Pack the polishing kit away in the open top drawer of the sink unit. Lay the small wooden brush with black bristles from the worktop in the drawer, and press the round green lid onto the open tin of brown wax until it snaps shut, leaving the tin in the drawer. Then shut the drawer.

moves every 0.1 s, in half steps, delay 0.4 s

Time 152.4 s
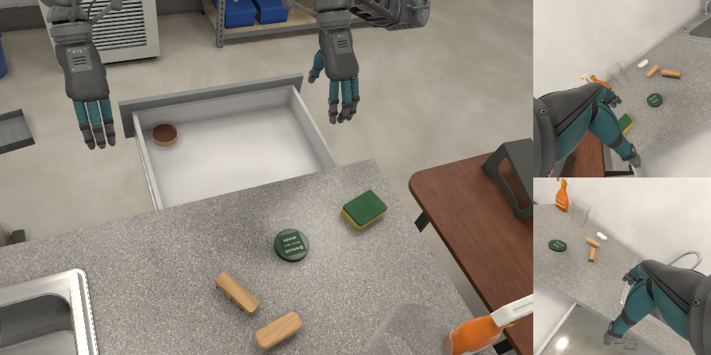C554 R447648385500600500536500407096t515488623i521606624m504606625r487607622e413530458 L551647410500600500464500593096t515512623i521394624m504394625r487393622e605638487

hold
B504500500
B514500500
B528500500
B542500500
B554500500
B561500500
B565500500
B564500499
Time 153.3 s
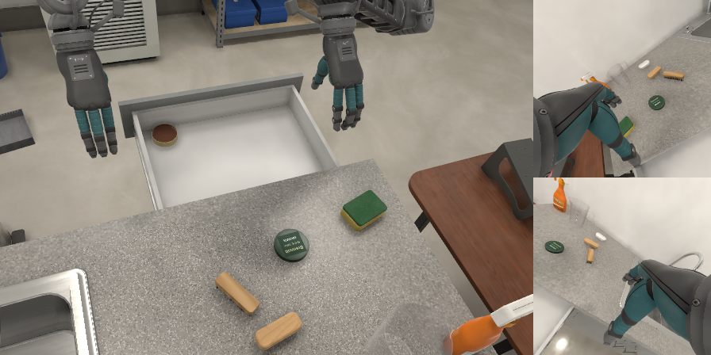C554 R452648373500600500536500407096t515488623i521606624m504606625r487607622e416530449 L555647399500600500464500593096t515512623i521394624m504394625r487393622e608638478

B560500499
B552500500
B542500500
B529500500
B515500500
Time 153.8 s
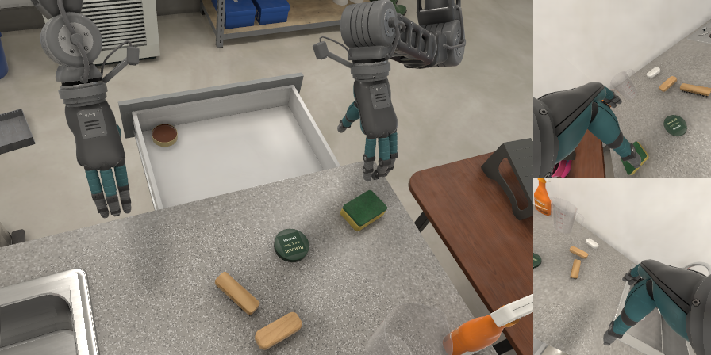C554 R463648343500600500536500407096t515488623i521606624m504606625r487607622e428530419 L567647368500600500464500593096t515512623i521394624m504394625r487393622e620638448

hold
hold
hold
hold
hold
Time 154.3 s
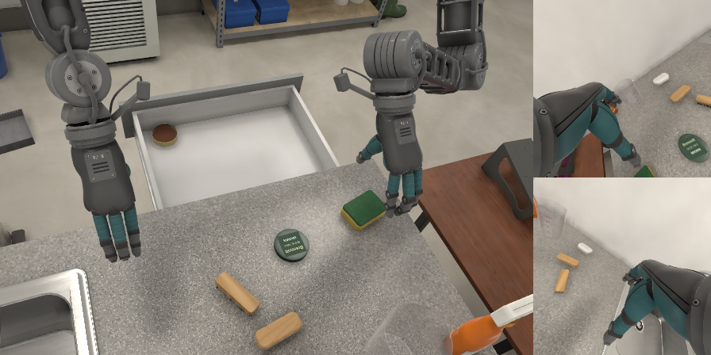C554 R467648333500600500536500407096t515488623i521606624m504606625r487607622e433530406 L571647358500600500464500593096t515512623i521394624m504394625r487393622e625638435

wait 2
Re507494496
hold
Re510492493
hold
Re511492492
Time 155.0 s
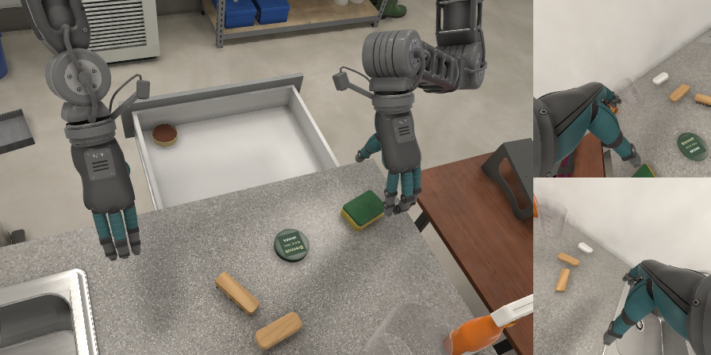C554 R467648334500600500536500407096t515488623i521606624m504606625r487607622e433530406 L571647359500600500464500593096t515512623i521394624m504394625r487393622e625638435

hold
Re513490490
Rt500503501i500497501m500496500r500497500
R503502500500496500500t500512501i500488501m500488500r500488500
R507506499500492500500m500488500r500488500
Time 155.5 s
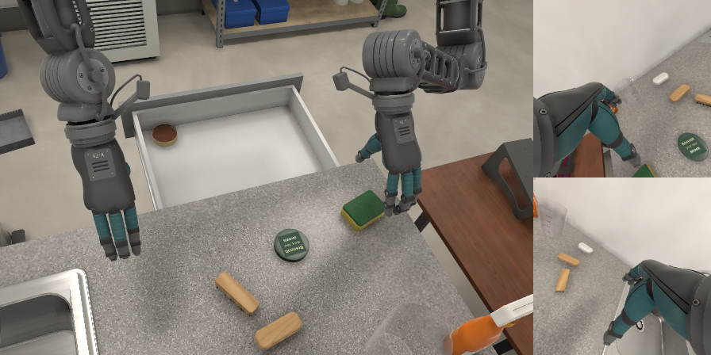C554 R467648334500600500536500407096t515488623i521606624m504606625r487607622e436528405 L571647359500600500464500593096t515512623i521394624m504394625r487393622e625638435

R513510499500484500500t500512500i500489500m500488500r500489500
R517514497500478500500t500503500i500499500m500499500
R523520497500474500500t500516501i500491501m500495500r500493500
R525524498500468500500t500505500i500496500m500495500
R528526498500464500500i500498500m500495500r500497500
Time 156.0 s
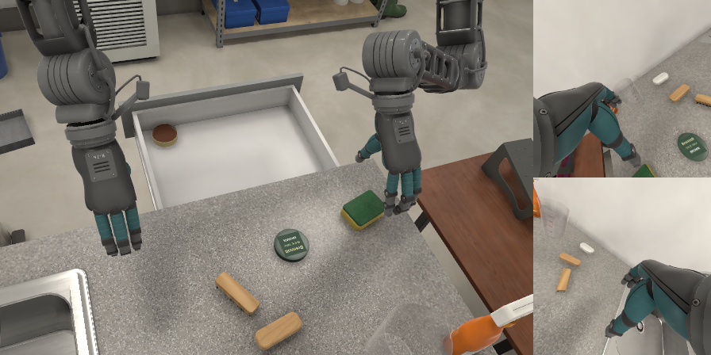C554 R468649334500600500540500408079t515500624i521594625m504594625r488595622e435529404 L571647359500600500464500593096t515512623i521394624m504394625r487393622e625638435

R528524498500464500500t500500499i500501500e465562501
R528524498500466500500t501517498i500491499m500495499e467564501
R531524498500466500500t500502500i500501500m500499500e473564498
R533526496500464500500t500493500i500502499e480564491
R531524495500464500500e482564493
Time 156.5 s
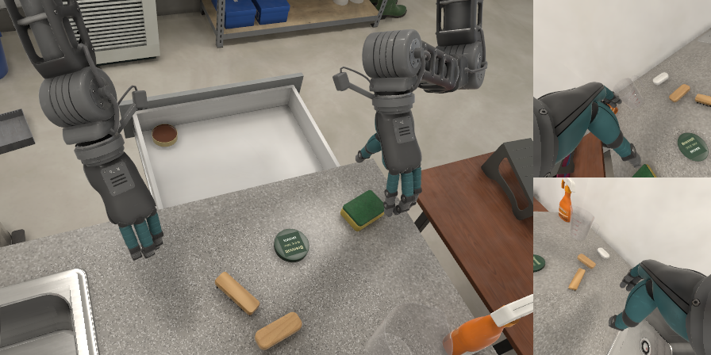C554 R474654333500600500563501422064t515509625i521587626m504587625r488587622e428541403 L571647359500600500464500593096t515512623i521394624m504394625r487393622e625638435

R530524496500464497500e482574495
R531524498500464497500e483582497
R530522496500464500500e484598501
R524520496500466500500e483628522
R521522496500468500500e491652528
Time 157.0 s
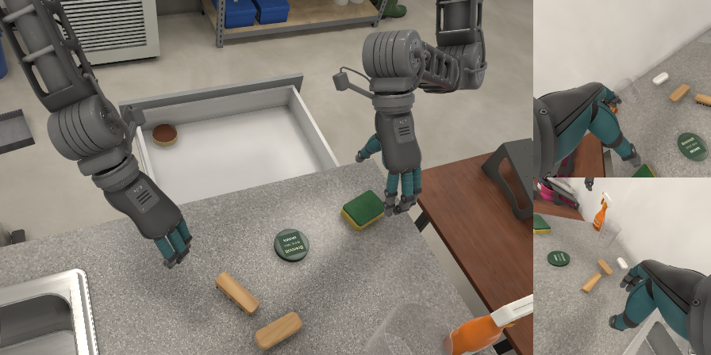C554 R482661332499600500584501446063t515508624i521586625m504586625r488587622e422558401 L571647359500600500464500593096t515512623i521394624m504394625r487393622e625638435

R528524495500468500500e511644514
R530524493499466501500
R530524493500464500500
R530524496500464500500
R531524498500464500500
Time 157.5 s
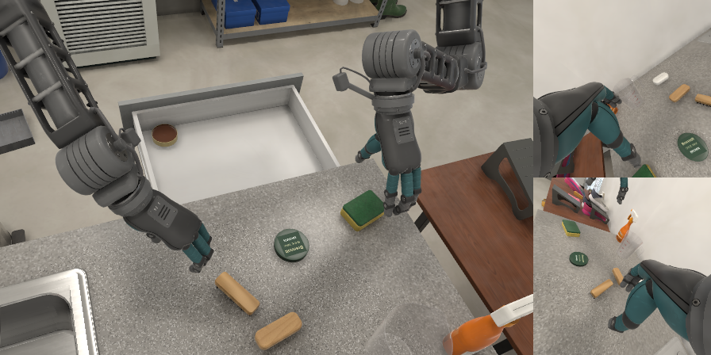C554 R489667331500600501597500477064t515507624i521587625m504586625r488587622e420591405 L571647359500600500464500593096t515512623i521394624m504394625r487393622e625638435

R531524498500464500500
R531524498500464500500
R530526496500464500500
R528524495499464501500
R530524496500464500500
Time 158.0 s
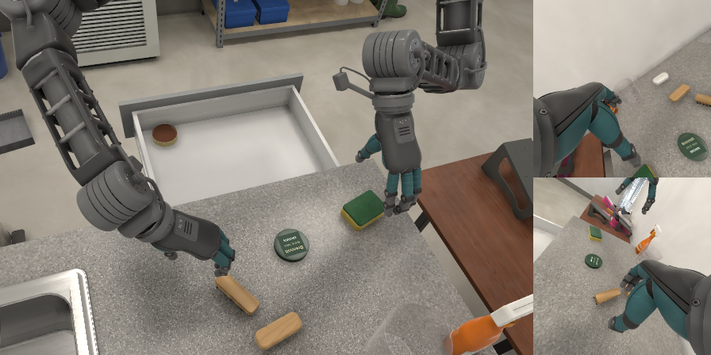C554 R497673330500600500600500509064t515507624i521587625m504586625r488587622e430609400 L571647359500600500464500593096t515512623i521394624m504394625r487393622e625638435

R530524499500466500500
R530524499500466500500
R528524498499464501500
R528524495500464500500
R530524496500464500500
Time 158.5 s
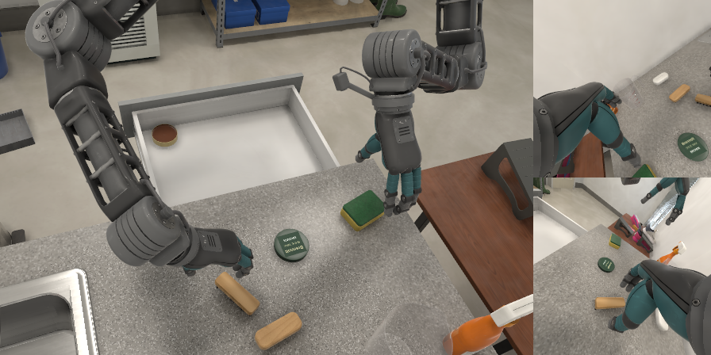C554 R504679329500600500593500538064t515507624i521587625m504586625r488587622e441618392 L571647359500600500464500593096t515512623i521394624m504394625r487393622e625638435

R528522498500468500500
R523520497499472501500
R517516497501478501500
R514512497500484500500
R510508499500490500500
